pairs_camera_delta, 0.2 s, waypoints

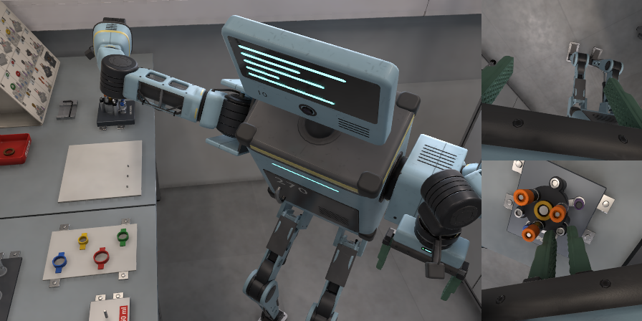R -426 -243 1558, -11 85 51, -70 -43 57, 15. L 318 215 838, -3 75 66, -85 -37 38, 110. Base. Camera 951, 3 -75 -66

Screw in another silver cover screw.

R: position x=-2 y=-1 z=+1 rotation rx=+3.2 ry=-25.0 rz=-15.2 grip=+10 | base forward=+0 left=+0 turn_left=+0.0
